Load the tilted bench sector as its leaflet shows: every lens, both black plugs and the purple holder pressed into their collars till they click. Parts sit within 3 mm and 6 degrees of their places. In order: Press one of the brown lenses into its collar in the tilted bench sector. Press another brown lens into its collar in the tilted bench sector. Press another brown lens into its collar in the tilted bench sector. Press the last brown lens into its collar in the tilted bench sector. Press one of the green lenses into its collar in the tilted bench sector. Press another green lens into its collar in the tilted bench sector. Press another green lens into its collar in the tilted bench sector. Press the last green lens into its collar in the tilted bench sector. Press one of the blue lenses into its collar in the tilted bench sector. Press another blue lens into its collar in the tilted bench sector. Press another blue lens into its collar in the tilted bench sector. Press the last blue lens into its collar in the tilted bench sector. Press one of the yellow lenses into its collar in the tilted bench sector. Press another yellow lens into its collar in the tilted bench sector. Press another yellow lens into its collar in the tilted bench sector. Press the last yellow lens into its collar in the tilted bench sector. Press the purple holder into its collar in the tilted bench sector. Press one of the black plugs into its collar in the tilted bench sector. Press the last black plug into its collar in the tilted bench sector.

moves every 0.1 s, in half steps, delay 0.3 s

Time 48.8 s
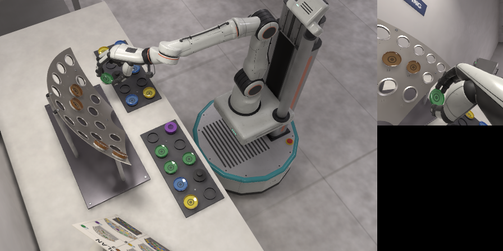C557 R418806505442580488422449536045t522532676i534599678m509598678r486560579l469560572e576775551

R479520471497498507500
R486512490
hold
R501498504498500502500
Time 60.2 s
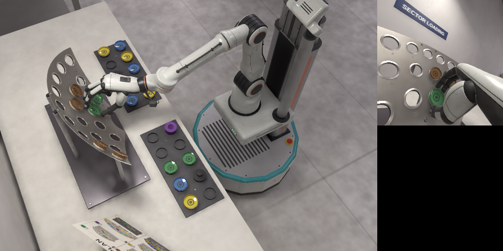C557 R411809470432568471427434516052t523529676i535603678m508602678r486560580l469560572e564776544

R569466500511484492500t499501500r500500503l501498506
R573474489513480492500m501501500r500500503l500500504
R570484482513480492500r500500503l500501504
R565494479512480490500
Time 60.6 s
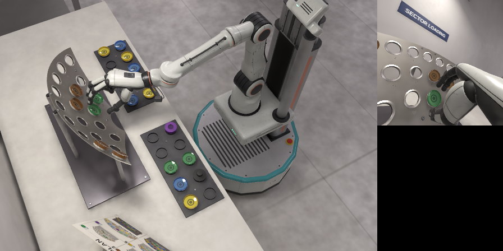C557 R418804472435570470425435511065t522522676i534609678m508608678r486557588l469556579e571775548

R563496477514478489500r500500503l501499502
R565498475514476489500
R566502472516476487500r500500502
R568506468518474487500
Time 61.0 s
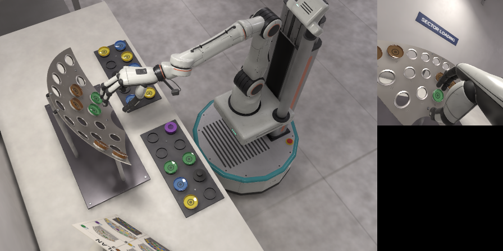C557 R435801468445577468421440492064t521524676i534609678m509609678r486557591l469556584e581776555

R569508464518472485500
R572510461518470485500
R572512461518470485500
R570516459518470485500
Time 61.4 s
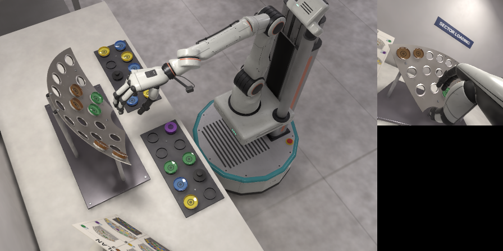C557 R448802463455584470420447473064t521524676i534609678m509609678r486557594l470555585e584776557

R568518460518470485500
R566522460520470484500
R568524458520470484500
R569528456518470485500
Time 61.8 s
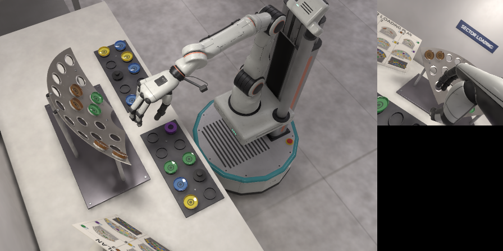C557 R464805454469592474424460449064t521524676i534609678m509609678r486557594l470555585e584776558

R569532456518470485500
R571540455518470485500
R573546453518472485500
R567556456518474485500
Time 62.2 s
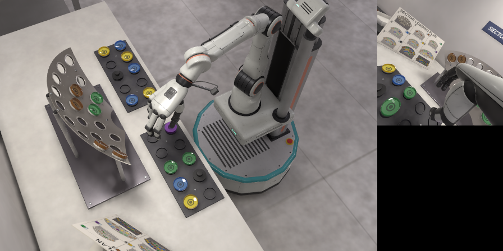C557 R482812444484598484436478427064t521524676i534609678m509609678r486557594l470555585e579776555

R556562462514478487500
R534558476508484490500
R518544489505492495500
R506522497
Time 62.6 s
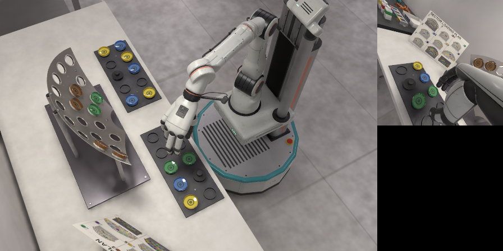C557 R498823435496600496451494413064t521524676i534609678m509609678r486557594l470555585e574775550

R500506502500500498500
hold
hold
R500512502
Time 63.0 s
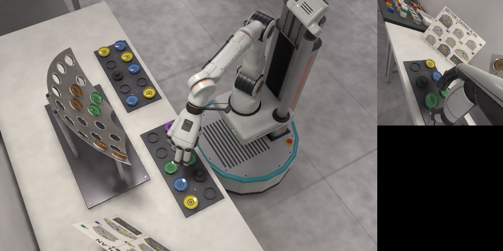C557 R501831433498600500455499410064t521524676i534609678m509609678r486557594l470555585e573775548

R500526502t500503500i500498500m500497500
R502532502t500505500i500495500m500495500
R500530502
R500526502t500504500i500495500m500495500
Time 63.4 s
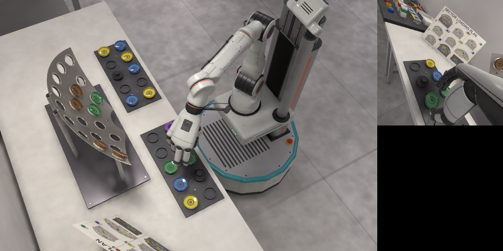C557 R501832433499600500455499410064t521524676i534609678m509609678r486557594l470555585e573775548

R500518502t500503500i500495500m500495500
R500508502t500503500i500495500m500495500
Rt500499500i500499500m500495500
Rt501513498i499495499m500495499r500501498l500500498
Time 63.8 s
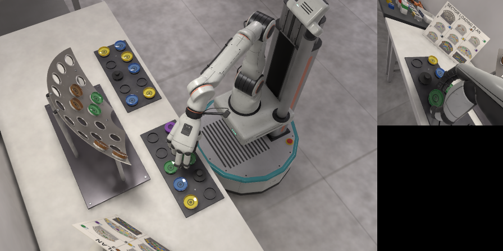C557 R501839433499600500455500410052t521529676i534602678m509603678r486557594l470555585e573775548

Rt502528493i498488497m499490496r500500496l501500496
Rt503539489i498483496m499484494r500500496
Rr500500496l501501496
Rt503537489i498481495m500482494r500500496l501501496
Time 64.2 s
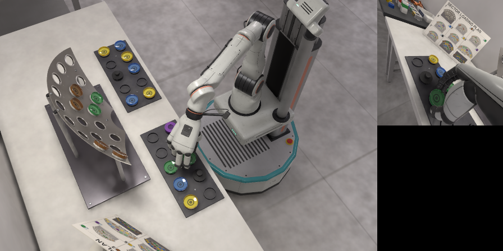C557 R501840433499600500455499410048t521530676i534600678m509599678r486557592l470555584e573775549

Rr500501496
R500496502r500501496l500501497
R500476502498500500500m499482494r500501496l500501497
R496452503497500505500
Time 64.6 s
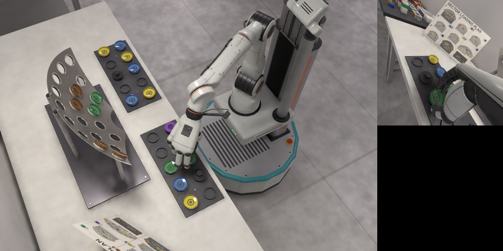C557 R501840433499600500455499410046t521532676i534599678m509600677r486557587l470556578e573775549

R483426507492498512500r499501497l500501497
R469412509487496517500
R455408512483494521500r499502498l500501498
R445414511482494523500
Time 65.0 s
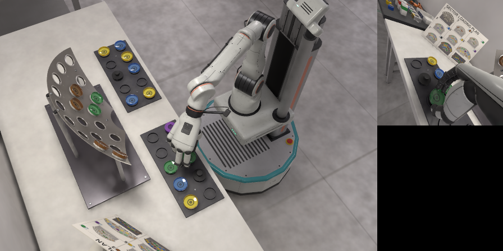C557 R501833433497600498456496410046t521532676i534599678m509600678r486558583l470557575e574775550

R437420513480496524500
R433424514480496526500r500502499l500501499
R429426512478494528500
R427432513476494528500
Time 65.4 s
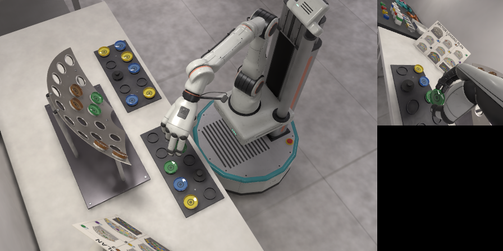C557 R489813434481597485462478410046t521533676i534599678m509600678r486560580l469559573e577775553

R423438511476494528500
R420440510477494530500
R420444508476496528500
R418446508476496528500
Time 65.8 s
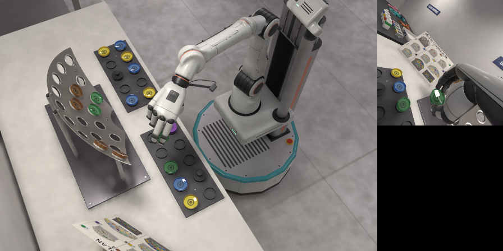C557 R475799435466589470471460413046t521533676i534599678m509599678r486561580l469560572e577775553

R414450507476494528500
R411452503476496528500
R408458498478496526500
R405462492480496524500
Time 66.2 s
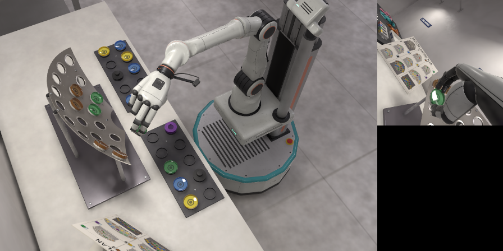C557 R456785436450574455485441420046t521532676i534599678m509599677r486561580l469560572e573775549

R406472486480496524500
R413484478481496521500
R435498477488498514500
R457508477493500507500
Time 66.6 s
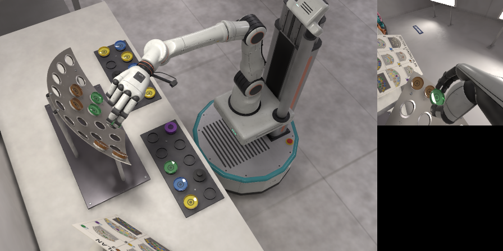C557 R436775435440556443501429430046t521532676i534599678m509599677r486561580l469560572e561777543

R481506485495500505500
R497502494
hold
hold
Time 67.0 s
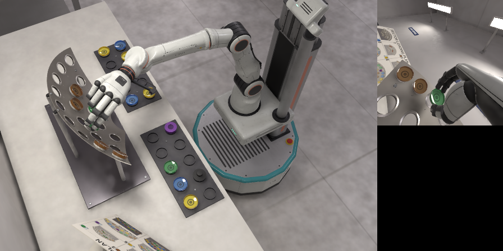C557 R421773430436545437510424436046t521532676i534599678m509599677r486561580l469560572e547780537

hold
hold
R495502497
R488504492
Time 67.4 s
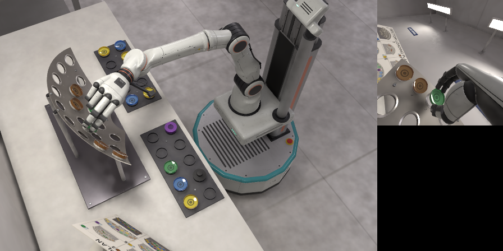C557 R420773429435543437511423437046t521532676i534599678m509599677r486561580l469560572e546781537

R486508488
R488506488
R488506490
R491502493
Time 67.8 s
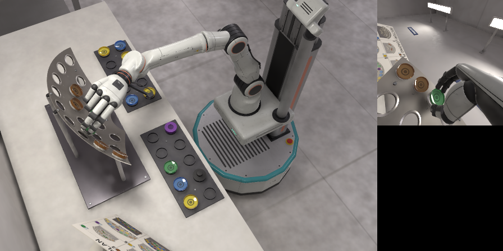C557 R418774427436543437510423437046t521532676i534599678m509599677r486561580l469560572e545781536

R493504493
R493504495
R495502497
Rt502537489
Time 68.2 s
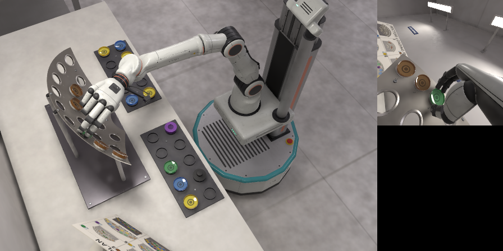C557 R415776425436543437510423437046t521532676i534599678m509599677r486561580l469560572e542783534

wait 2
R498502500t501519496i499490498m500491497
R500500500t501500500i500499500m500499500
R500500500t500499500i500501500m500501500
Rt500499500i500502500m500502500
Rt500499500i500502500m500502500
Rt500498500i500503500m500502500
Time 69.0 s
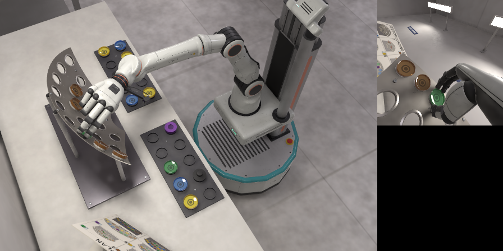C557 R415776424436543437511423437048t521530676i534600678m509600678r486561580l469560572e541783534

R503498504t500496500i500503500m500503500
R517490515502500498500t500492500i499508500m500506500r500497504l501498505
R537484528503500495500i499506500m500506500r500496506l500498504
R564488532510498490500t500497500i500503500r500498508l501497508
R584504526519498482500t500501500r500499505l500499505
R592522515524498476500l501500504
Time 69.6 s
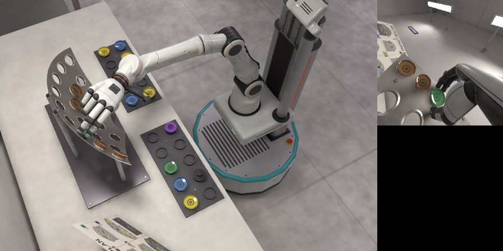C557 R417775426436544437510423436062t521524676i534608678m509606678r486559582l469558575e545781536

R592536506528498473500r500500503l501500502
R583544498530498473500r500500503l501500502
R576546493530498473500r500500503l500500502
R571548490528498473500r500500503l500500502
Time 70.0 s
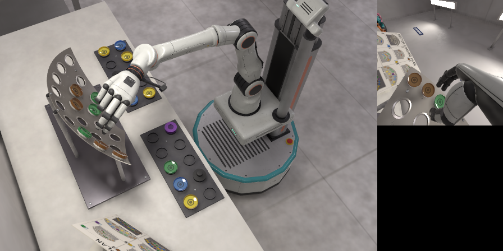C557 R433777431442558442502430428064t521524676i534609678m509609678r486557588l469557580e556778540

R569550488528498473500
R565552487528498473500l501499501
R562554485527498471500l501499501
R558556486528498473500
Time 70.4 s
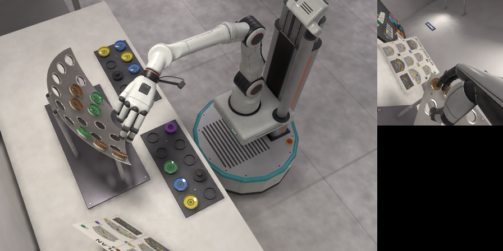C557 R451789430456578456491447416064t521524676i534609678m509609678r486557592l469556583e562776542

R558562484528498473500
R560568482528498473500
R557574480526498475500
R553578481524498476500
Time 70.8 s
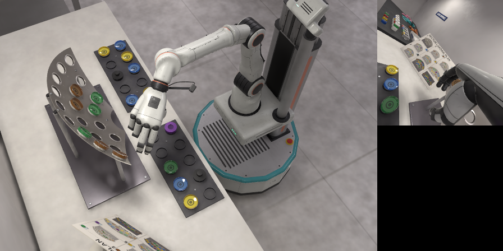C557 R467804427476594476482471406064t521524676i534609678m509609678r486557594l470555585e561777538

R546580484521498478500
R529566491514498485500
R514548498507498493500
R506522501
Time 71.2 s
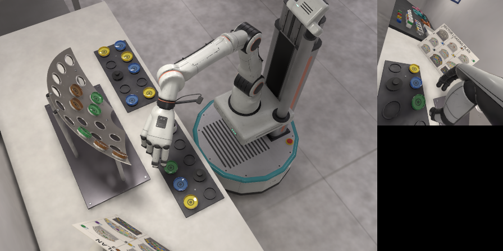C557 R480822424494600494480493402064t521524676i534609678m509609678r486557594l470555585e557779532

R502506502500500498500
hold
hold
R500510502
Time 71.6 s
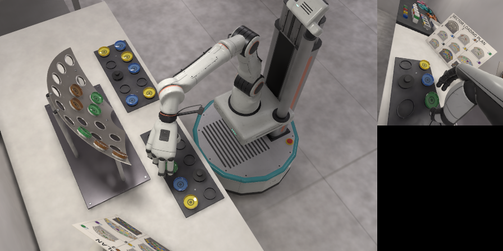C557 R483831423499600500480499402064t521524676i534609678m509609678r486557594l470555585e556779531

R502524502t500502500i500498500m500498500
R502532502t500505500i500495500m500495500
R502530502
R500524502i500495500m500495500
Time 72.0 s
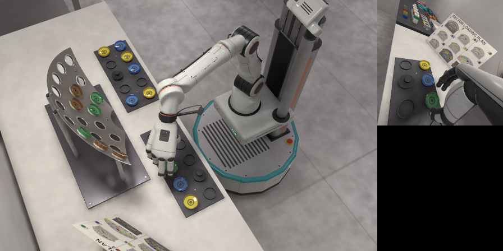C557 R483833423499600499480499402064t521524676i534609678m509609678r486557594l470555585e556779531

R500518502t500503500i500496500m500495500
R501508504i500496500m500495500
Rt500503500i500496500m500495500
Rt500499500i499500500m501500500
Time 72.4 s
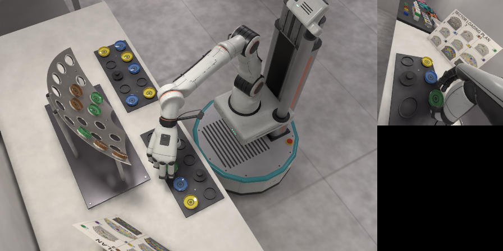C557 R483838423499600499480499402054t521528676i534604678m509604678r486557594l470555585e556779531

Rt501514498i499495499m500495498r500500498l500500498
Rt502529493i498488497m500488495r500500496l501500496
Rt503538489i498482495m499482493r500500496
Rr500500496l501501496
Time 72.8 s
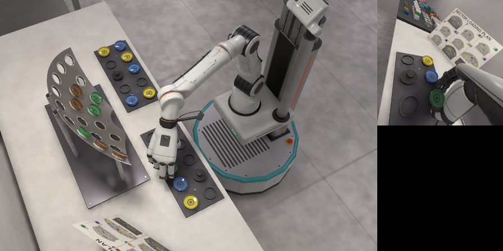C557 R483840423499600499480499402050t521529676i534600678m509600678r486557594l470555585e557779532

Rt503537490i498481496m499481494r500500496l501501496
R500494502r500500496
R500476502498500502500t503537489r500501496l500501497
R497452505497500505500i498481495r500501496l500501497
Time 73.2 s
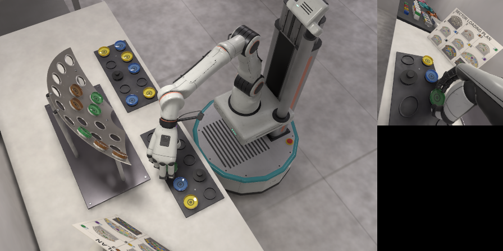C557 R483840423499600499480499402046t521532676i533600677m509599677r486557588l470556579e557779532

R488428512492500510500
R475414521487500517500r499501497l500501497
R462408527483502521500
R454412528482502523500
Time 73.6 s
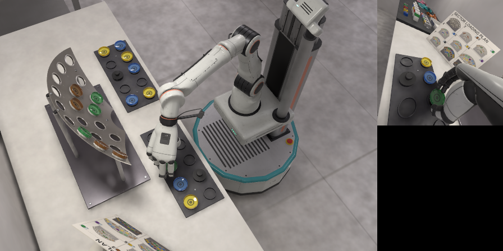C557 R483835423498600498480498402046t521532676i534599678m509599678r487558584l470557576e557779532

R447416532480502526500r500502498l500501499
R443420532478500528500
R441426533478500528500
R437430533479502530500
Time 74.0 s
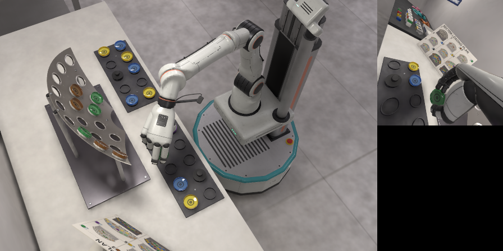C557 R474816427483598487481483403046t521532676i534599678m509599678r486558581l469558573e561777538

R435434534477502530500
R434438532477502530500
R430440530479502530500
R428442529479502530500
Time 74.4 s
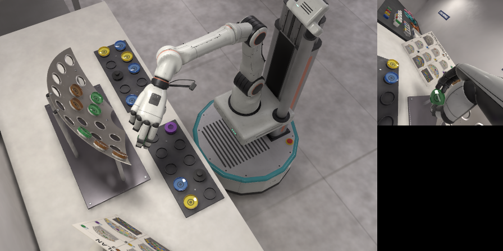C557 R458797433461587470487462408046t521532676i534599678m509599678r486560580l469559572e565776543

R424446527476502528500
R417448526476502528500
R412452521478502528500
R412458517480502526500
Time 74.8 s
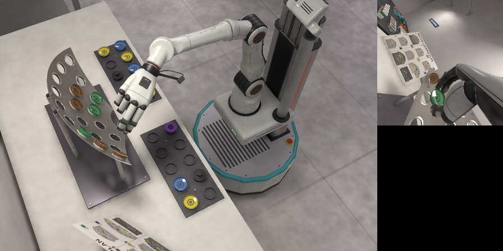C557 R442783439443570457497446416046t521532676i534599678m508599678r486560580l469559572e563776544

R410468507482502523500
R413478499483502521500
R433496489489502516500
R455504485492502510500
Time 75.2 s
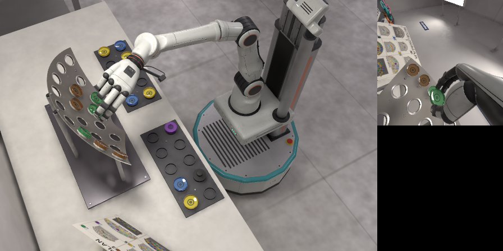C557 R425773442433554449506435424046t521532676i534599678m508599678r486560580l469559572e555778542

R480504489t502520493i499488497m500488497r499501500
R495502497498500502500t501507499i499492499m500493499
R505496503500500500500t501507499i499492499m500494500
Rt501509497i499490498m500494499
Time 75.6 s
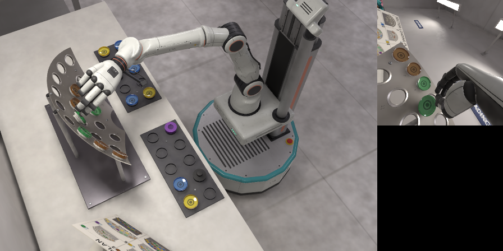C557 R409770441427542446512430429000t524565667i532582673m508582672r486560580l469559572e543782538

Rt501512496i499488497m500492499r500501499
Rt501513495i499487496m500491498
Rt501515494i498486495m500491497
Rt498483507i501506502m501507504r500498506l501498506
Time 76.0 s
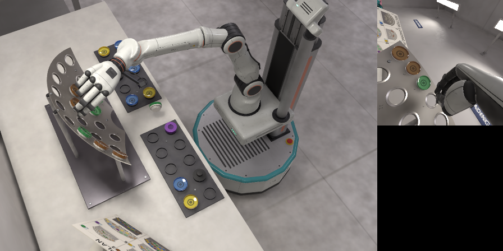C557 R409770440427541446512430430000t524567668i532580675m508576672r485561580l469559572e543782538

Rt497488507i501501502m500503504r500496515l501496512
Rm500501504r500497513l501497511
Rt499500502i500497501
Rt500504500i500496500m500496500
